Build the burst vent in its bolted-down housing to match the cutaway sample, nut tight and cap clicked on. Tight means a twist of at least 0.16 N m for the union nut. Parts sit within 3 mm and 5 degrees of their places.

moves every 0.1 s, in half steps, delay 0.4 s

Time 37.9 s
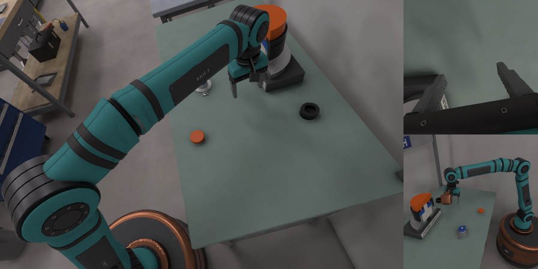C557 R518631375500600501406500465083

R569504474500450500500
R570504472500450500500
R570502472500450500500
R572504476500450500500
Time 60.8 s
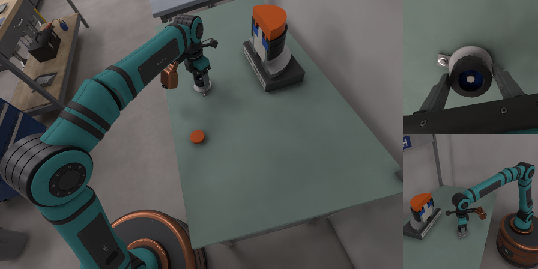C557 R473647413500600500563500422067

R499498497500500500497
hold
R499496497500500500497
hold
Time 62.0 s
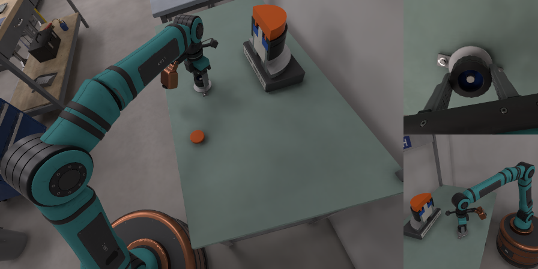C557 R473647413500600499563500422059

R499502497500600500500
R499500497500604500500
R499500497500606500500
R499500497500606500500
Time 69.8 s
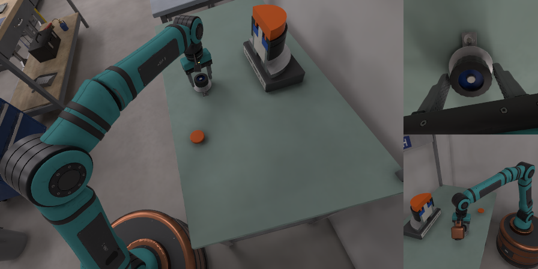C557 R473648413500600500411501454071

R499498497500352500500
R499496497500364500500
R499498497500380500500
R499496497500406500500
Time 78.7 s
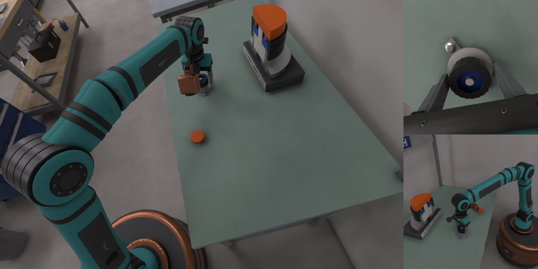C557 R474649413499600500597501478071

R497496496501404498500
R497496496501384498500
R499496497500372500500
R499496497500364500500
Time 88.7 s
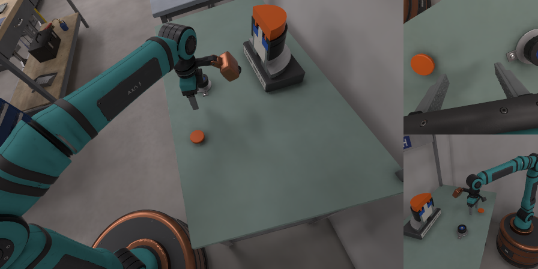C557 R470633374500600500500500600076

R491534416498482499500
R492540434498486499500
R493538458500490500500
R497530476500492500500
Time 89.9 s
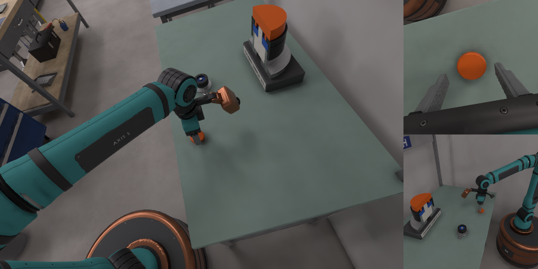C557 R468645347500600500480500598076

R499500497
R499504497500500500496
R498510499
R498514499500500500497
R498516499
R498518499500500500497
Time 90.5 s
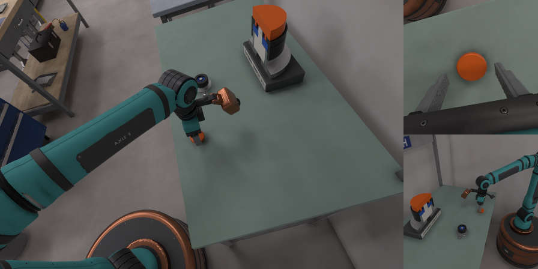C557 R468646347500600500480500598076

R498518499
R498518499
R498514499
R498510499
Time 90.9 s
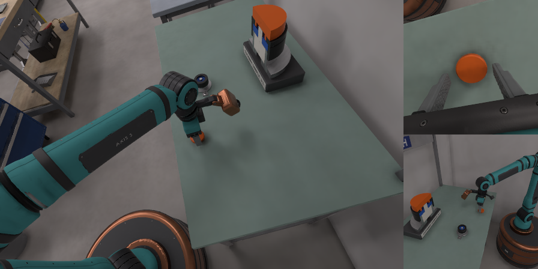C557 R468648347500600500480500598070

hold
hold
R499498497
R499498497501500498495
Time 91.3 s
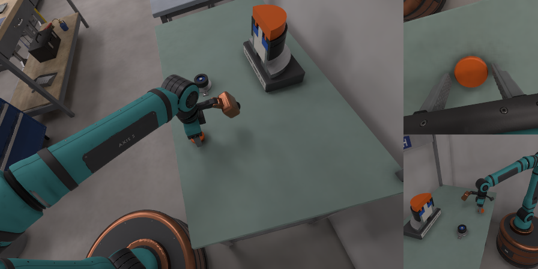C557 R468651348500600500480500598067

hold
hold
hold
R499498497500500500460
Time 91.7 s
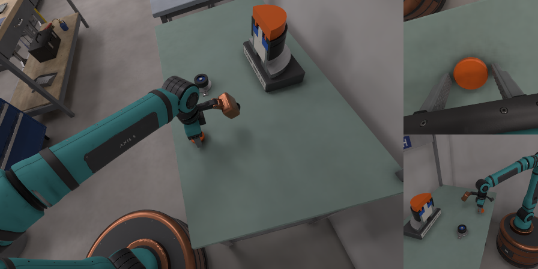C557 R468652348500600500480500598067

R499496497500500500460
R499496497500500500490
R499496497500500500490
R499498497500500500490
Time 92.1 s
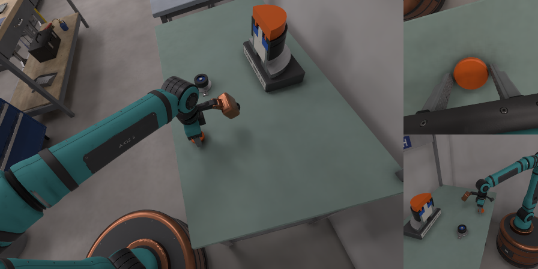C557 R468652348501600500480500598054

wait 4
R498492499
R498486499
R498474499
R500462500502498501500
R501448507502496501500
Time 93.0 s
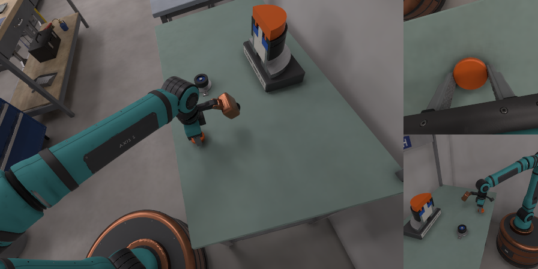C557 R468652347500600500480500598052

R502436517
R504434534500496500500
R504436550500494500500
R505446566
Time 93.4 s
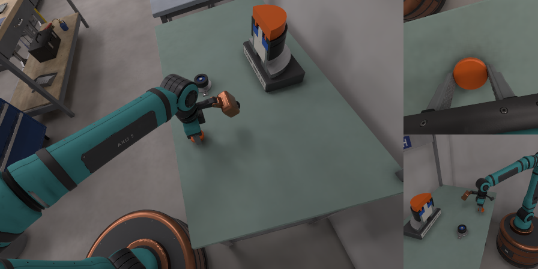C557 R468650348500600500480500598052

R506456576500494500500
R508464582500494500500
R509472584500494500500
R507476588500494500500
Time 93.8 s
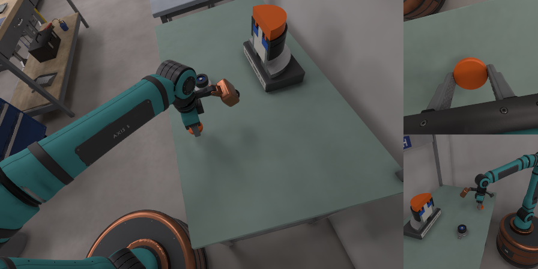C557 R469640352500600500477500597052

R506480590500494500500
R505484591502494501500
R506486590502494501500
R503488591502494501500
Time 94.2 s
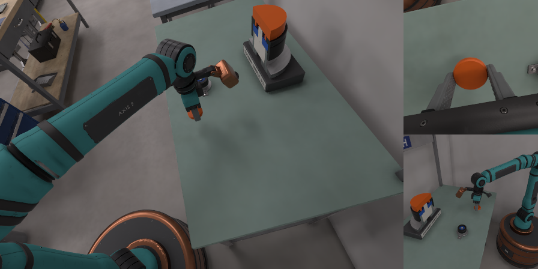C557 R470635364500600500474500597052

R503490591
R503492591500494500500
R503494591500494500500
R505494587500494500500
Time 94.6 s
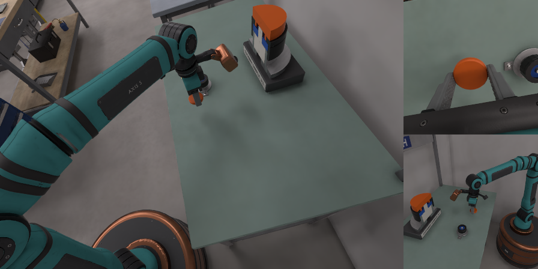C557 R471632378500600500471500596052

R506494585503494499500
R506498581503494499500
R507502575
R507508563500496500500
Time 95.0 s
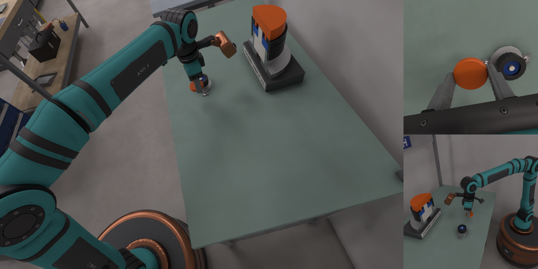C557 R472631393500600500468500595052

R506514551
R501514535500496500500
R500516521
R498512508
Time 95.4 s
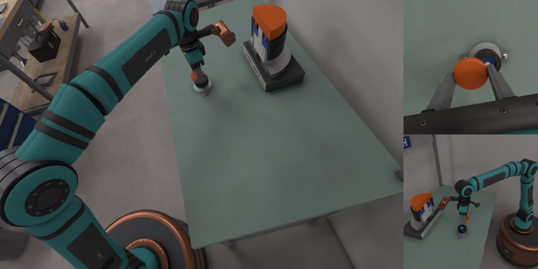C557 R473631406500600500465500594052

R499512502
R498514499
R498514499
R498512499
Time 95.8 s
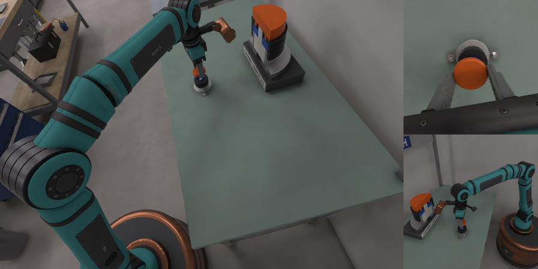C557 R474634413500600500464500593052

R498510499
R498510499
R501508498
R499508497
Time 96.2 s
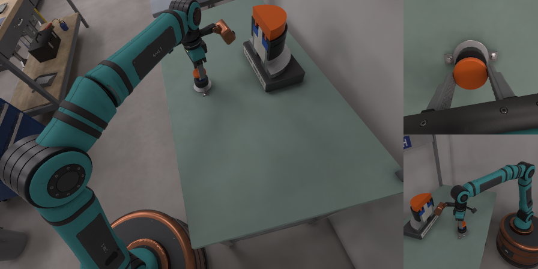C557 R473636413500600500463500593052

R499506497
R499506497
R499504497
hold
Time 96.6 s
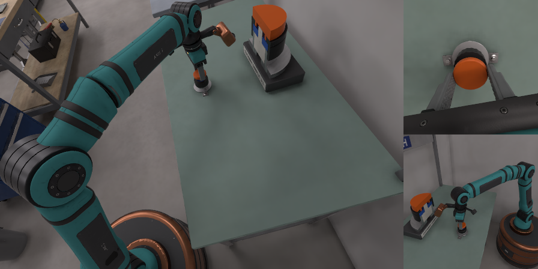C557 R473638413500600500463500593052

hold
hold
hold
hold
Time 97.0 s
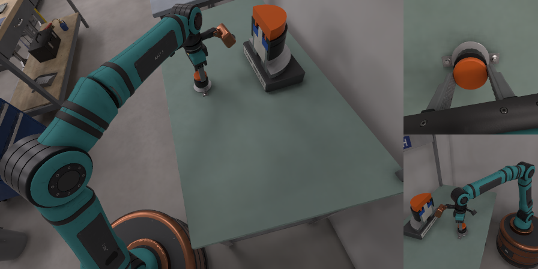C557 R474640413500600500463500593052

R496498498
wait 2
R497500496
hold
R496500498
R498500499
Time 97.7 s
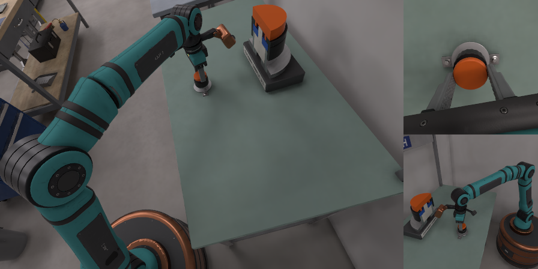C557 R473640413500600500463500593052

R498500499
R499502497
hold
R499502497
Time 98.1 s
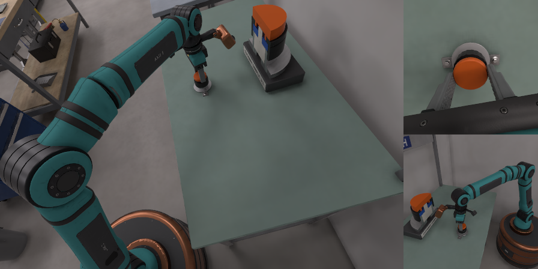C557 R473640413500600500463500593052

hold
R499502497
R499502497
R499504497
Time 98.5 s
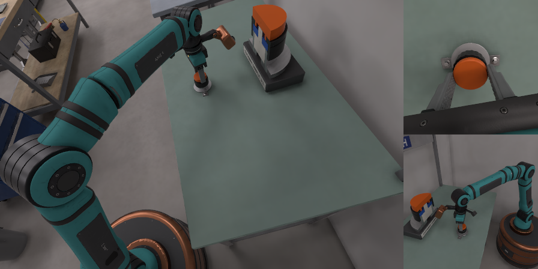C557 R473641413500600500463500593052

hold
R498500499
R498502499
hold
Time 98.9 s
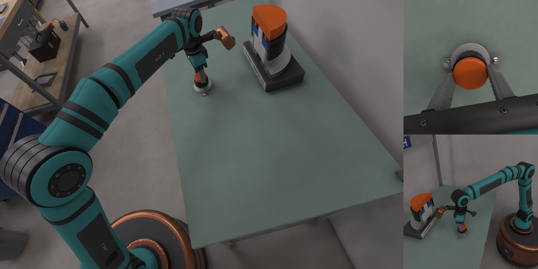C557 R473642413500600500463500593052

hold
R499502497
R499504497
R499506497
R499508497
hold
R499510497
hold
R497510496
R497512496
hold
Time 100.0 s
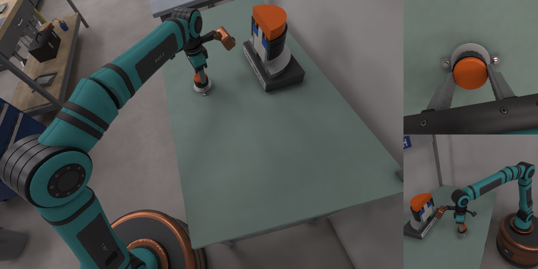C557 R473642413500600500463500593052

hold
R497510496
R497506496
R497504496
R497500496
hold
R496496495
hold
R496494495
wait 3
R497492496
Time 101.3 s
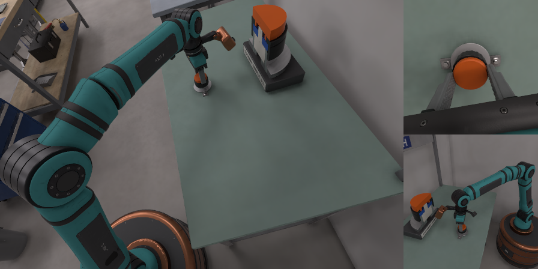C557 R473642413501600501463500593052

hold
R497490496
hold
hold
R499496497500500500500
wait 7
R499498497500500500524
hold
hold
hold
hold
hold
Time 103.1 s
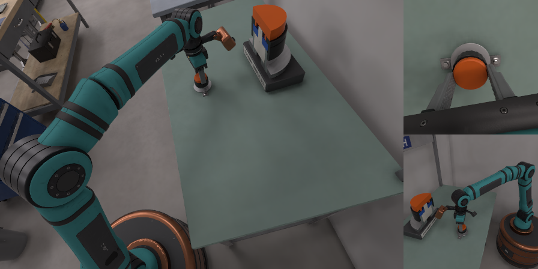C557 R473642413500600500463500593052

R498480499
R498464499500500500507
R497440496
R495422493500500500510
R491408484
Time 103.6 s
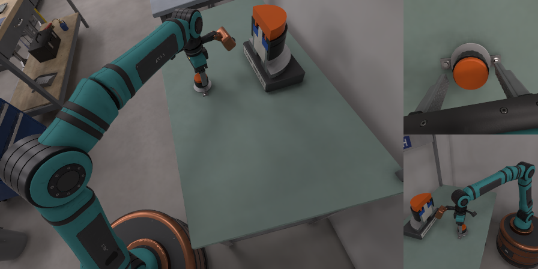C557 R473643413500600500463500593076

R487402474500500500506
R478404461
R470412447500500500506
R462422432
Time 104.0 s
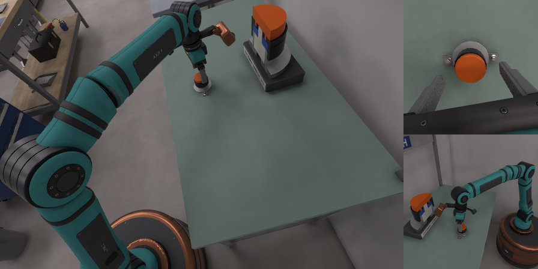C557 R473636413500600500463500593090

R459434421500500500506
R456442417
R458450418
R467462432
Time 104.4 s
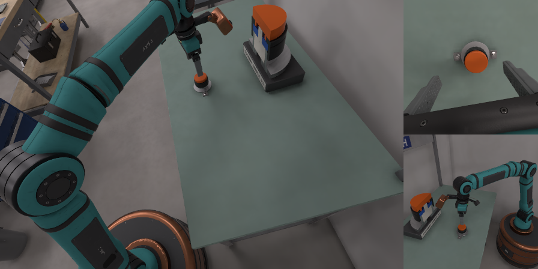C557 R471622409500600500463500593102

R474472447
R484484466
hold
R496494491
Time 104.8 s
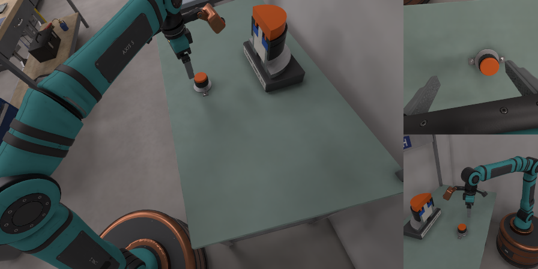C557 R464613397500600500463500593108

hold
hold
hold
hold
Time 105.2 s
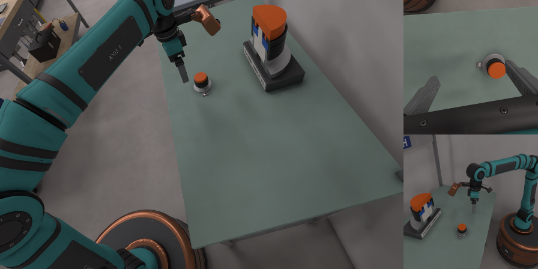C557 R461610390500600500463500593108

hold
hold
hold
hold
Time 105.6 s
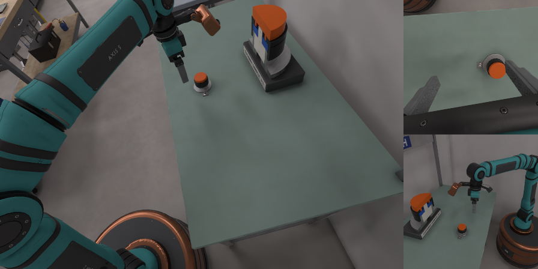C557 R461609390500600500463500593108

hold
hold
hold
hold
